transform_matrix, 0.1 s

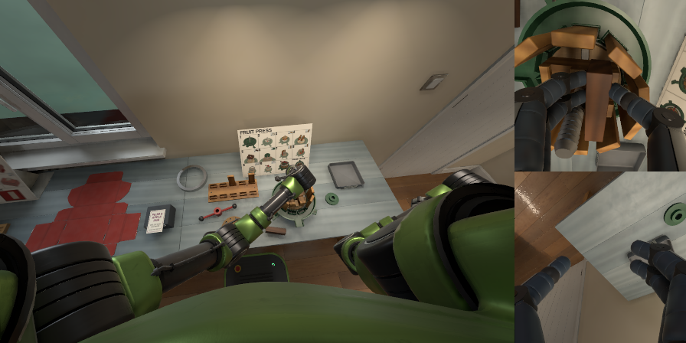R 245 -674 312, 15 -8 -98, 47 88 0, 65, tips 0 -42 145, 12 41 147, -12 40 147. L 459 -209 170, 0 -2 -100, 100 2 0, 20, tips 0 16 145, 12 -20 146, -12 -20 147. Base. Head -6 59. Camera 100 -10 950, 51 -5 -86, -10 -99 0
right matrix: -0.870 0.469 0.153 0.245 0.461 0.883 -0.082 -0.674 -0.174 -0.001 -0.985 0.312; gripper: 0.065; thumb: 0.000 -0.042 0.145; index: 0.012 0.041 0.147; middle: -0.012 0.040 0.147
left matrix: -0.019 1.000 -0.003 0.459 1.000 0.019 -0.017 -0.209 -0.017 -0.003 -1.000 0.170; gripper: 0.020; thumb: 0.000 0.016 0.145; index: 0.012 -0.020 0.146; middle: -0.012 -0.020 0.147
base: 0.000 0.000 0.000
head: -0.101 1.029

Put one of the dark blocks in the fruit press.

right matrix: -0.870 0.469 0.153 0.245 0.461 0.883 -0.083 -0.674 -0.174 -0.001 -0.985 0.312; thumb: 0.000 -0.042 0.146; middle: -0.012 0.041 0.147
left matrix: -0.019 1.000 -0.003 0.459 1.000 0.019 -0.018 -0.209 -0.018 -0.003 -1.000 0.170; gripper: 0.005; thumb: 0.000 0.000 0.138; index: 0.012 -0.004 0.140; middle: -0.012 -0.003 0.140
